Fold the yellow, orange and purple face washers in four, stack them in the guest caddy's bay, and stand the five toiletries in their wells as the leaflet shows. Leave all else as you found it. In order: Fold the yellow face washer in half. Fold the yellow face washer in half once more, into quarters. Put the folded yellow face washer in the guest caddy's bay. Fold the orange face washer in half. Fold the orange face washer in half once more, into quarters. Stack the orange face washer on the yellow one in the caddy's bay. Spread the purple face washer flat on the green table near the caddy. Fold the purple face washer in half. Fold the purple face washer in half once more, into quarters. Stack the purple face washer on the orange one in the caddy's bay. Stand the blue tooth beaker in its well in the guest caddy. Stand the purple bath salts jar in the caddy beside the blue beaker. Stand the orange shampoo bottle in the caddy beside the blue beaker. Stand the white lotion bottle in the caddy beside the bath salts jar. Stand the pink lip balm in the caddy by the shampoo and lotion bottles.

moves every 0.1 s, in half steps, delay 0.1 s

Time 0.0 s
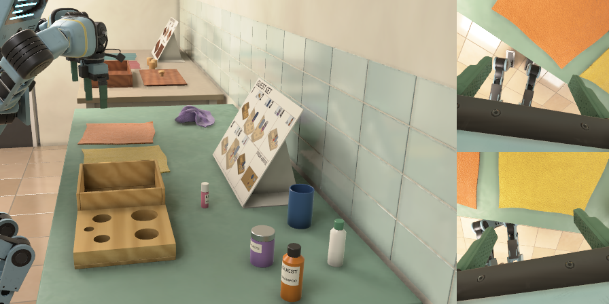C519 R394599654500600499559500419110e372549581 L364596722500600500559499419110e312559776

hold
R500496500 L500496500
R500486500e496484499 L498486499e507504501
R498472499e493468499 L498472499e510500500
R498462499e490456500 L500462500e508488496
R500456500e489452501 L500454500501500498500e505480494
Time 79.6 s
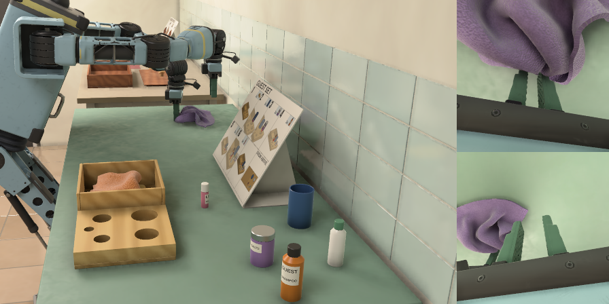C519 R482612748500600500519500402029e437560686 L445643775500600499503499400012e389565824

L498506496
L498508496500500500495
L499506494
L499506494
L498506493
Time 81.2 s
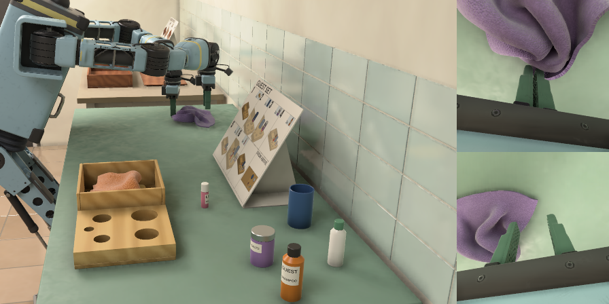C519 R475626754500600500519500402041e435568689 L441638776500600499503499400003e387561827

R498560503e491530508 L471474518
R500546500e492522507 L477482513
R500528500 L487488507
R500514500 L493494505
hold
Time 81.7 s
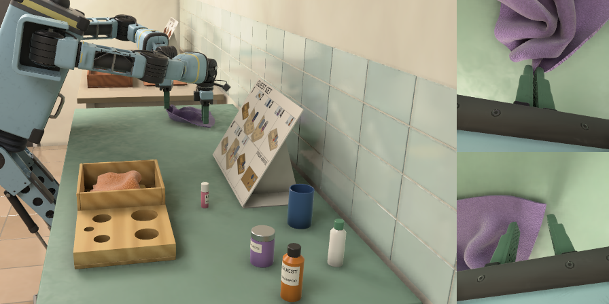C519 R474640756500600500519500402041e433575691 L435631780500600499503499400003e383557834

hold
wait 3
L501502498
hold
hold
hold
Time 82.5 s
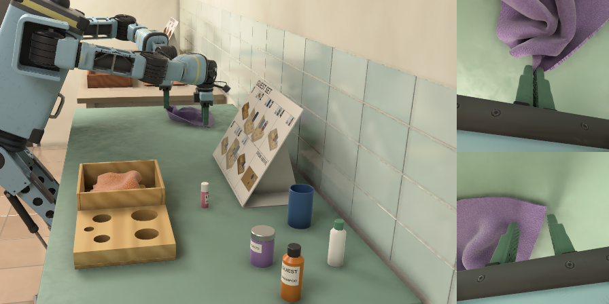C519 R474641756500600500519500402041e433575692 L434631780500600499503499400003e383557834

R510502497
R525504494
R527508496
R515512497
R503516500
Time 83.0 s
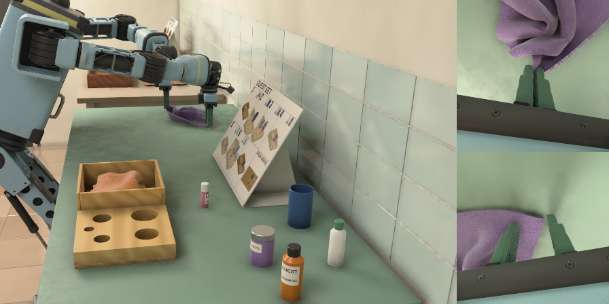C519 R478642755499600500519500402041e432575695 L434631780500600499503499400003e383557834

R498516499
R500512500500500500492
R499508504
R498508506498500499490
R497508508498500499490
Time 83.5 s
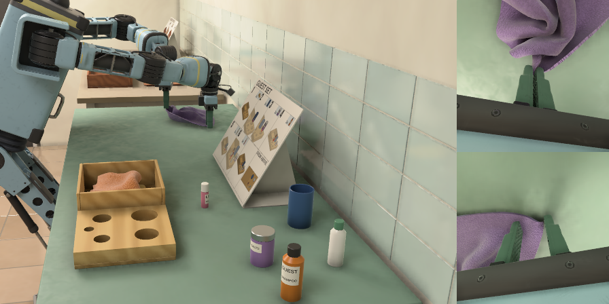C519 R478644755500600501519501402026e431576696 L434631780500600499503499400003e383557834

R498508506497500500490
R497506508499500502490
R499506504500500500493
R498506506500500500494
R499506504
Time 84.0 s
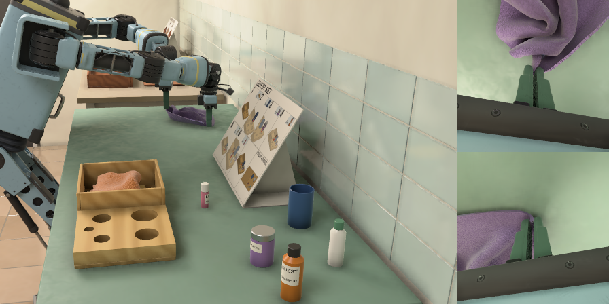C519 R478644757500600500519500402005e429576699 L434631780500600499503499400003e383557834

R498508506
L500500500
hold
hold
hold
R497490500501504498500 L502486501501496498500
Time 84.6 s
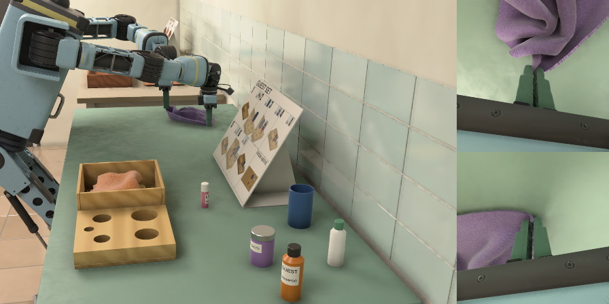C519 R478644758500600500519500402005e429576700 L434631780500600499503499400003e383557834

R496470499502510497500 L503470502501490496500
R497438498506518492500 L505446504500484490500
R494412495507524491500 L503428505500480487500
R489396491509526489500 L505414507501476486500
R484394488509528489500e526452439 L507412508501474486500e481448508
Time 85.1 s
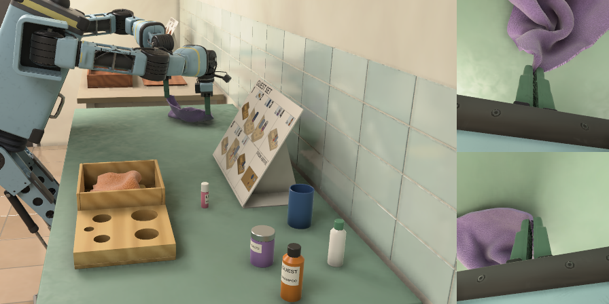C519 R477629757507600504504504400005e434572690 L435618781508600500516499401003e380551837

R480394484509528489500e520450442 L507412511501474486500
R475396483510526490500e516454451 L508414512501474486500
R474396482510526490500e510458455 L509414515501474486500
R472398478509528489500e507454462 L509416515501476486500
R464404471507526491500e506456464 L508420519500476487500
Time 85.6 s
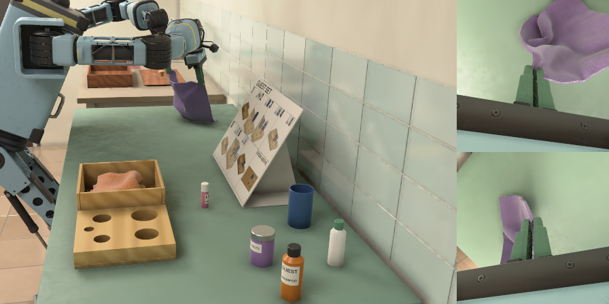C519 R470600753520597510479514403005e439559675 L437593784522597505539496408003e375538839

R458408466507524491500e504460462 L508424522500478487500
R452416464507522491500e501462463 L510430523502480488500
R452426464506520492500e499464466 L510438523502482488500
R462446470504514495500e497468478 L508454519501486493500
R475466480501508498500e497470485 L506472512501490496500
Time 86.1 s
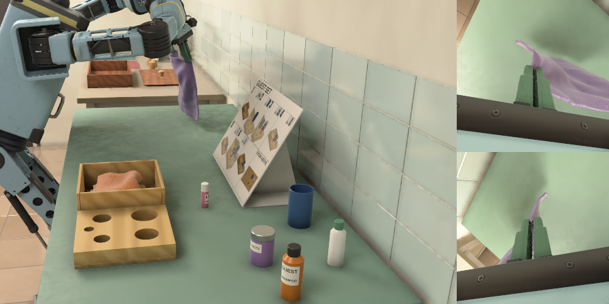C519 R458577744532594511462523411005e440548664 L439574790531594510554491417003e370529840

R489484491500504500500 L503486505
R497496498502502501500
hold
hold
hold
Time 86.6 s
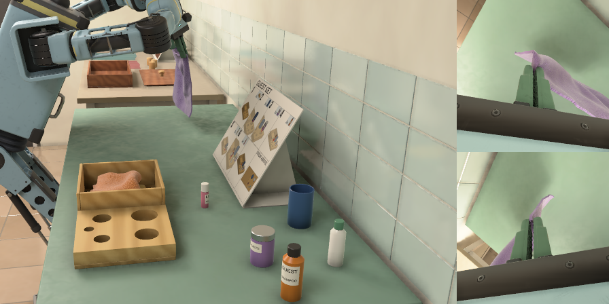C519 R456574742532594511459524412005e440544662 L440572791532594511557490418003e369527840

hold
B497497496
B491491490
B484485482
L498496493 B478480475
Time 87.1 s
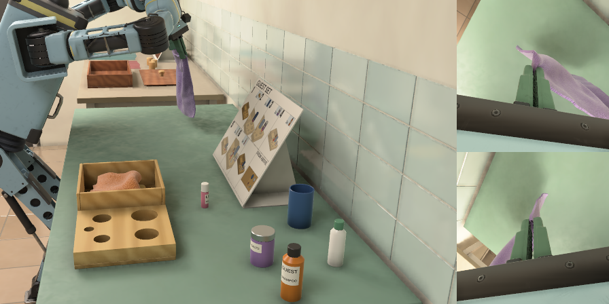C519 R455574737532594510458524413005e438544658 L440572786532594510555490417003e370527837

B472475469
B467472464
B464469460
B463468458
B462467457
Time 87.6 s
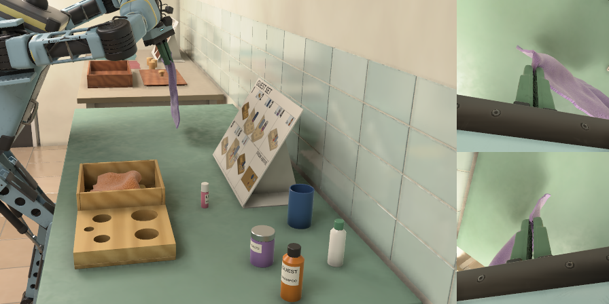C519 R444574700533594506446524419005e418544627 L436572750533594506544490411003e373527813

B463468459
B465469461
B469472464
B473476469
B478481476
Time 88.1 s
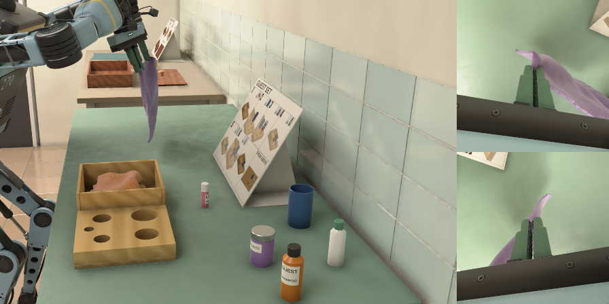C519 R426574660534594501435525428005e389544591 L426572711534594501530490405003e373527782

B484486483
B491492489
hold
hold
hold
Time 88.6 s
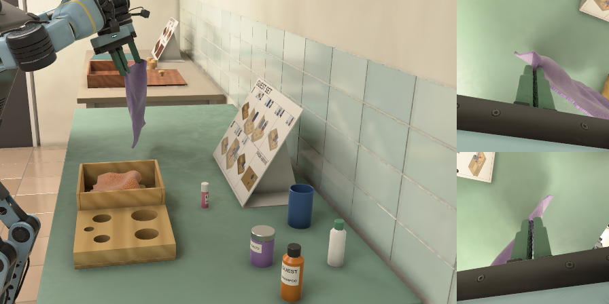C519 R419574648534594500432525431005e377544579 L421572700534594500526490404003e372527770

R500500500
hold
hold
hold
hold
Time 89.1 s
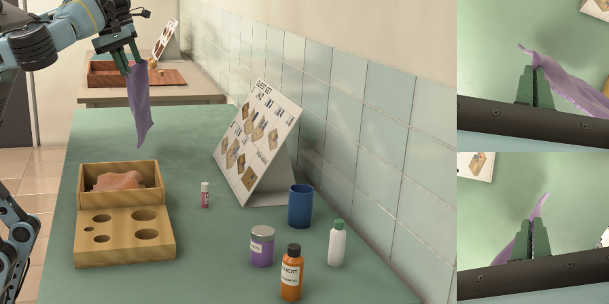C519 R420574649534594500432524431005e377544579 L421572700534594499526490404003e372527771

hold
hold
R512502492500498500500 L507502491500498500500
R529506480501494498500 L516506480501494498500
R551512464500488497500 L529514464500490497500
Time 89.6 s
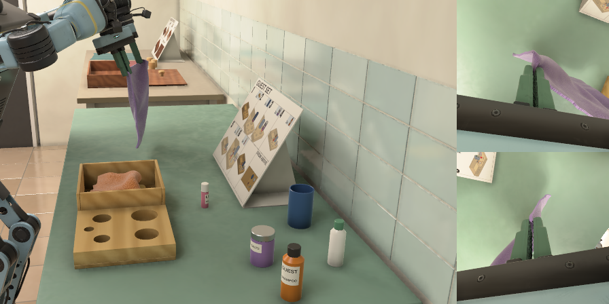C519 R422574648534594500433525430005e377544579 L422572699534594500527490404003e372527770

R567514451500484497500 L540518450501486496500
R579516442501484496500 L545518444501482496500
R582518442501482496500 L547518440499482494500
R575520444501482496500e494512482 L543522442499484494500
R564524448499484494500e492510481 L534528448499484494500
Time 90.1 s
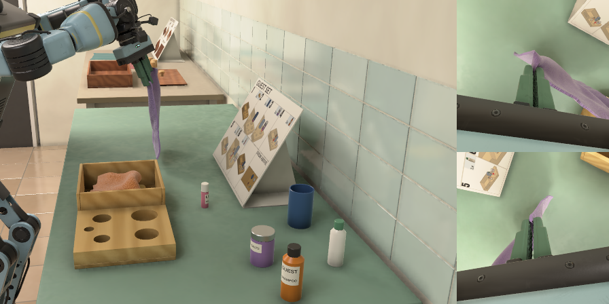C519 R441579633536593506445526421005e375549573 L433577684536593506541490409003e379528753

R533538455499488494500 L509538456498488496500
R498552468500492497500 L482554468500492497500
R469562478 L461564479
R451572484 L448570485
R443574485 L443572485e504516501
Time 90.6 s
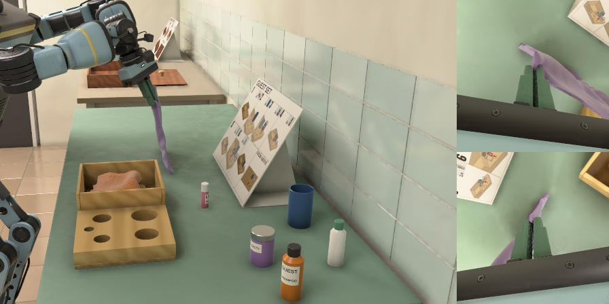C519 R442592624538592509452528417004e371556565 L430591675538592509547488413003e383533742

R442572487 L442572487e507518495
R443570485e468528460 L440568486
R441566484 L439566487
R441560484 L442560487
R440566486 L440562486
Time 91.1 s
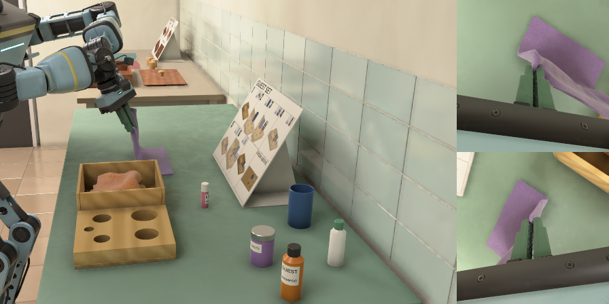C519 R426611620538592509452528417004e362565553 L414610671538592508547488413003e385539741

R443562485 L440560486
R441560484 L440560486
R441558484499498502500 L442560487500498503500
R444556487499498504500 L444554487499498504500
R449550487499500507500e475510483 L450548489498500506500
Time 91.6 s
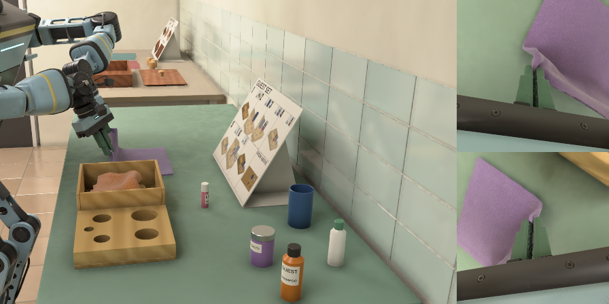C519 R410627616537592509452527416004e352573545 L398626668537592509548489413003e386548735

R454542487498500509500 L455542490497500508500
R460536489498500509500 L458536492498500509500
R463534491497500510500 L462532493498500509500
R473522492497500508500 L472522493498500509500
R482514494 L482514496
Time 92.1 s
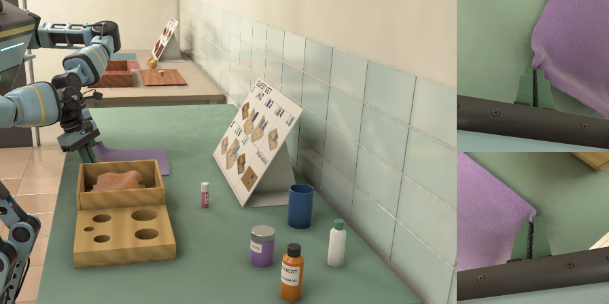C519 R398638613530595507450522416004e347576542 L386637665531595507548491413003e387556731

R492506497499500502500 L491506498
L497502500
R500500500
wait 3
L502500501
R502500501
L500498503
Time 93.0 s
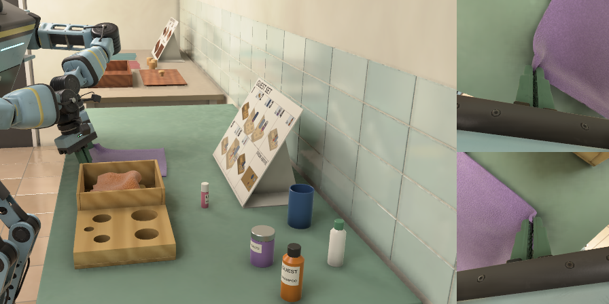C519 R397639613529595507450521416004e346576541 L385638665529595506548491413003e387557731

R500500500
L500500500
hold
R498500499500500500515 L500500500500500500517
hold
R496498499500500500533 L497498500500498500531
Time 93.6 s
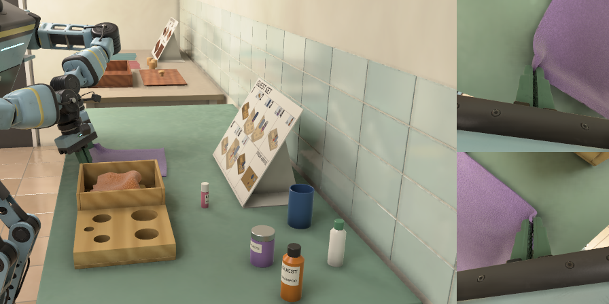C519 R397639613529595507450521416006e346576541 L385638665529595506548491413008e387557731

R494498498 L494498498
R491490498500500500507 L490490497500500500506
R490476497 L490476497
R496454499499492502500 L494454498499494502500
R503432502497480500500 L502434501498484503500
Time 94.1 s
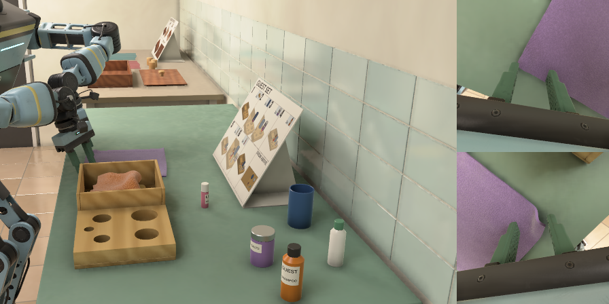C519 R395636612529595507450521416041e345575540 L383635665529595506549491413040e387556731

R515422507494466501500e514458501 L515424507495472506500
R528422510493452502500e522456507 L528424510492460507500
R535432510490442503503e524464511 L537434511491454508504
R532448505489438501500e520474513 L534450512492458507500
R526466500489438501503e515480510 L531466512493464505500
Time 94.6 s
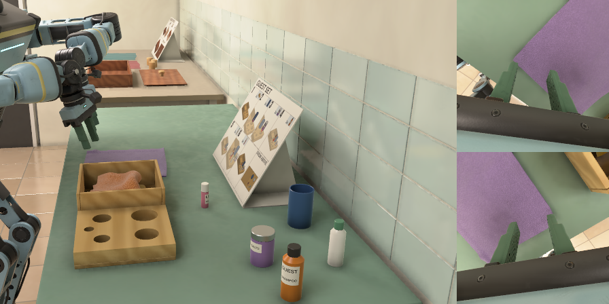C519 R400617614525596511483515403044e349565541 L388616666522597508572490432044e386547737

R521478499490436503500 L528478512493468505500
R518486496490436503500 L527484511495468506504
R519484495489436501500 L527486511493470505500
R519486495489438501505 L527488511493470505503e496490518
R519486495489438501500 L527486514495470503500e497494513
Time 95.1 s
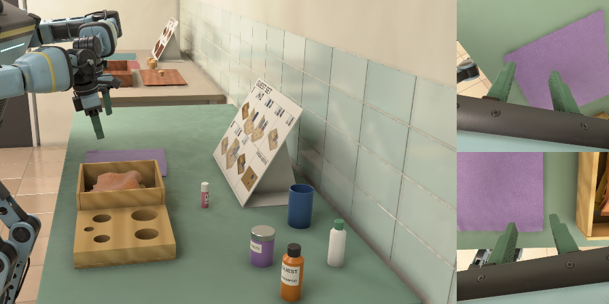C519 R406610613515598513542506409047e353562543 L396609669514599508591491459048e386546742

R518486494489436501500 L526486513495470503500e497496513
R518488494490436503500 L526488513495470506500e498500516
R519486492490436500505 L527486511493470505505
R518486494490436500500 L527486511495470503500
R518484494489438501500 L527484511495470503500
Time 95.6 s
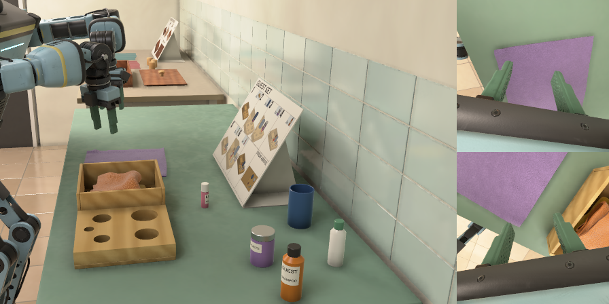C519 R411607611506599510586500449057e357559548 L403606673507600505599494487056e385545745

R518486494489438501500e519484521 L527486511493472505500
R519486492489438501503e516482518 L526488513493472505504
R519486492489440501500 L524488511496472505500
R517488495492450501500 L521488509498476503500
R511494496494466501500 L515492504496484502500
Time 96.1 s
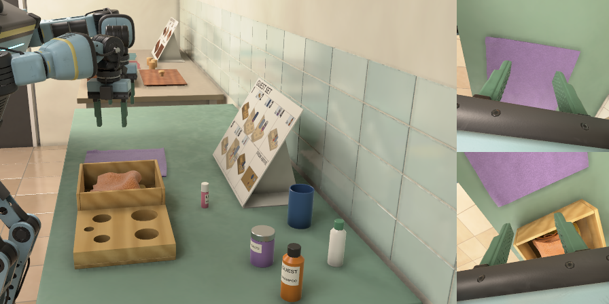C519 R416603609501600502600499505060e363556553 L411602676501600501599499515060e385545748

R505496497497480500500 L509496502497492500500
L503498502500496500500
hold
L500500500
hold
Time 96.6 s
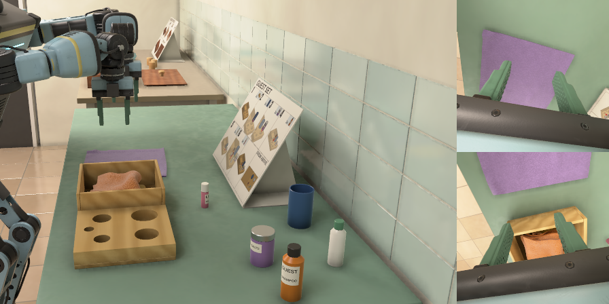C519 R418602609500600500597500523060e364555554 L413600677500600500597500523060e385545748

R506506502500500500497 L506506499500502500496
R517516508 L513516500
R532534515500502500496 L529534502500502500496
R551552523 L546552503
R564564528500504500496 L556566503499502502496
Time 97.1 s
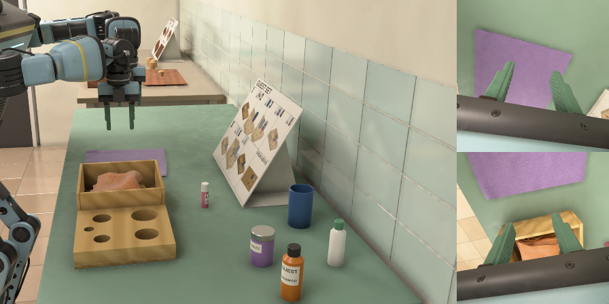C519 R423607611500600500598500522053e366557557 L417606677500600500598500522052e385547747

R569570532 L563572504500504500500
R569574532500502497500e535528571 L565572505
R569574532500502497500e532526576 L563572504498504499500
R560570527500504497500e527528575 L554570502
R547568522 L543568504
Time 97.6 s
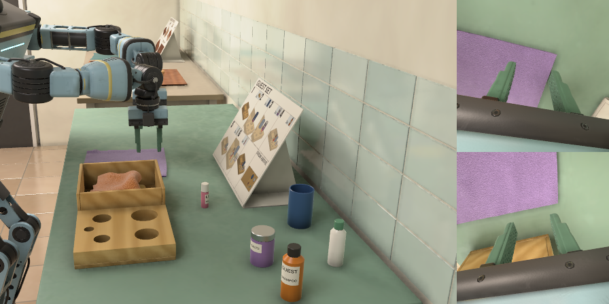C519 R441626619499600500598501519049e376565576 L434626678499600500598501519048e387559739

R532560515501502498497 L530560501500502497497
R513556506 L511556499
R504544501 L503544500
R503530500 L500530500
R500518500 L498518499
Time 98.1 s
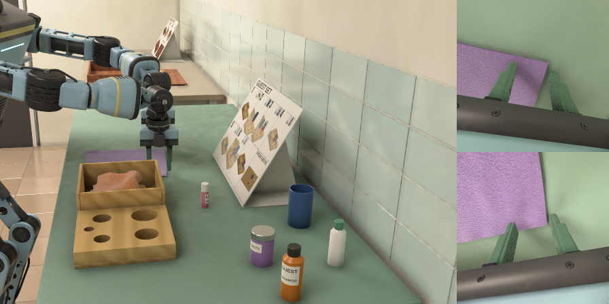C519 R447641621500600500598500518046e379573588 L439640678500600500598500518045e386568731

hold
hold
hold
R500504500 L502502501
R500508500 L502508501
R500512500 L500512500
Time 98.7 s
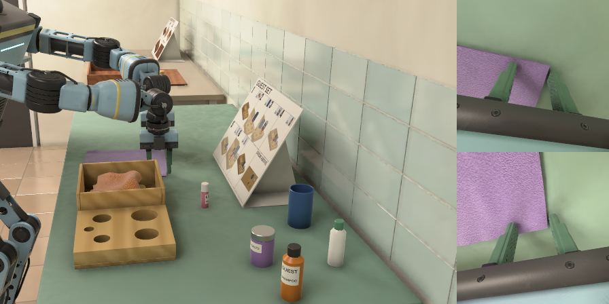C519 R447643621500600500598500518046e379574588 L439642678500600499598500518045e386570731

R500512500 L498512499
R498512499500500500490 L497512498500500500490
R496510499 L494510498500500500490
R491508498500500500490 L493508499500500500490
R491508498500500500490 L491508498502500501490
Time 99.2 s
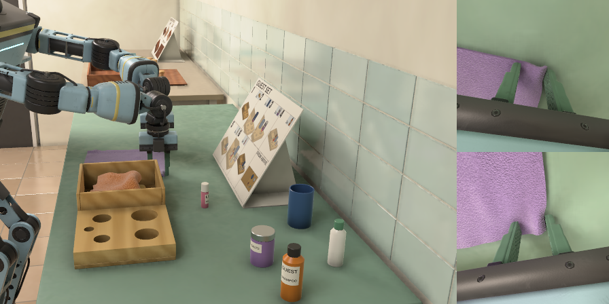C519 R446644621500600500598500518035e378575588 L439643678500600499598500518035e386570731

R490508497500500500490 L491508498502500501490
R490508497500500500490 L488508498500500500490
R492508497500500500490 L493508499500500500492
R494508498500500500492 L493508499500500500493
R492508497499500502494 L494508501501500498495
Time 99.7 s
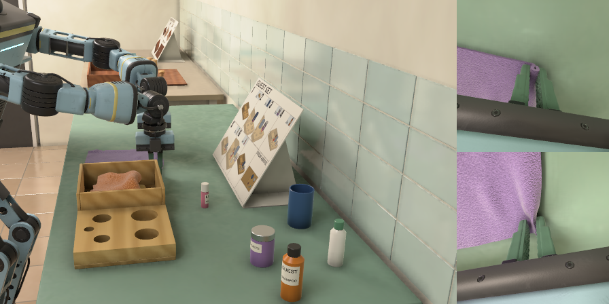C519 R444644621501600500598499518011e378575585 L436643677499600499598501518010e386570732

L494506501500500500495
R495510496
L497508500502500501500
hold
R498508496500500500490
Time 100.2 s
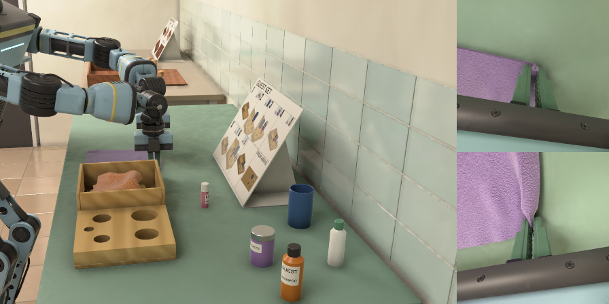C519 R443644621501600500598499518005e377575583 L435643677500600499598500518008e386570733

hold
hold
R492498497 L493496499
R487486494 L486484499501500498500
R479462494500500497500 L480460497501500496500
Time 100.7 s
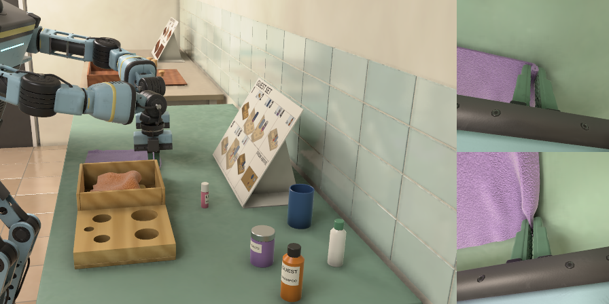C519 R443644621501600500598499518004e377575582 L435643677500600500598500518008e386570734

R472440493501500496500 L471442495502498494500
R463434491502500494500 L462436493503498492500
R456440491502500491500 L455440492503500490500
R446448488503500487500e466474430 L446448488503500487500
R439458487504500482500e457476422 L437458486504500482500
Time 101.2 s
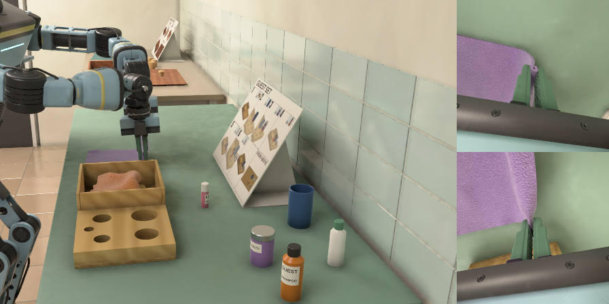C519 R434629619507600501598493518004e372569568 L426628676508600502598492518008e386560742

R432476487505500481500 L430474485505500481500
R427496486506500479500 L427494486505500481500
R433512485505500478500 L430514485503500480500
R437530486505500481500 L433528485505500481500
R446538491504500485500 L443538488504500485500
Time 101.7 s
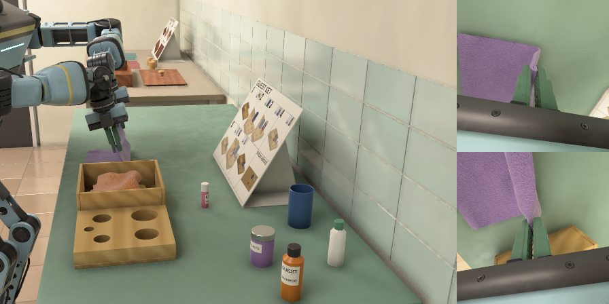C519 R416624615526596504595474518004e358567549 L407623672527596505595473518008e386554744

R455540492502500488500 L455540490503500490500
R464542494502500491500 L463540491502500491500e503516474
R469540494501500493500 L469538494502500494500
R478528495502500494500 L478528495501500496500
R487518497 L484520498
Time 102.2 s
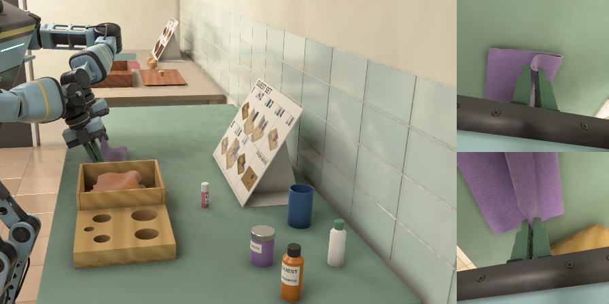C519 R404635614536593506592464517004e349573542 L395634669537593507591462517008e387558737

R494510498
hold
hold
L500500500
hold
R500500500498500499514 L498500499500500500511
